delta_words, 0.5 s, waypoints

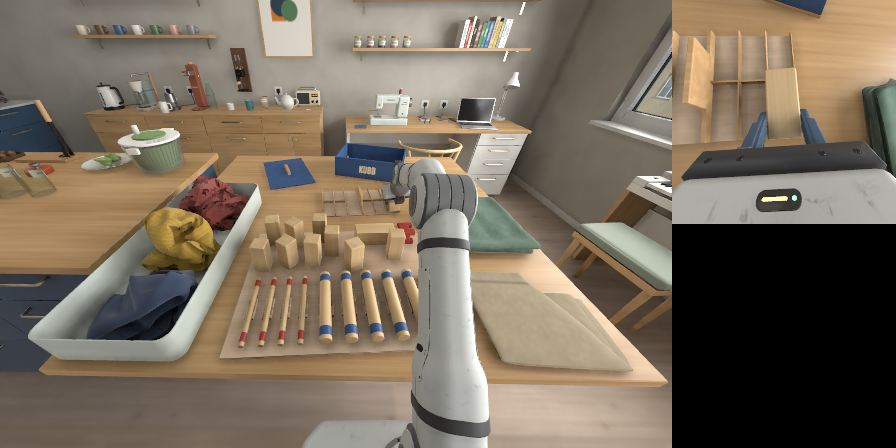R 235 515 845, 6 80 60, 99 -12 7, 45. Base. Head 0 37. Camera 1407, 0 60 80, 100 0 0

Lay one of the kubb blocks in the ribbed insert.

R right 1 down 8 away 3 tipnear 1 tipleft 7 close 10 B500500500
